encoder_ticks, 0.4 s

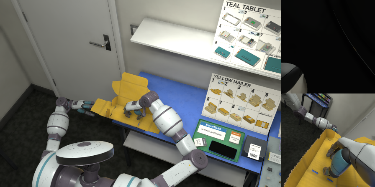R joints 97 32 -56 102 86 -77 -26, 704 19 823, 0 0 -100, 5 100 0, 44, tips 22 27 153, 30 91 154, 6 91 155. L joints 58 30 6 69 125 -97 -83, 714 333 725, 10 -88 -47, -5 47 -88, 86, tips 21 -5 153, 30 -111 155, 6 -111 155. Torso joints 280. Base. Camera -277 -493 2487, 56 25 -79, 34 -94 -6
3155,2413,1406,3214,3021,1168,1747,44,22,27,153,30,91,154,6,91,155,2704,2388,2116,2835,3470,939,1103,86,21,-5,153,30,-111,155,6,-111,155,280,0,0,2048

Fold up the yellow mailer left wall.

3147,2416,1408,3212,3022,1176,1739,50,20,21,154,30,91,154,6,90,155,2703,2411,2108,2889,3470,967,1148,85,21,-5,153,30,-111,155,6,-111,155,279,0,0,2048
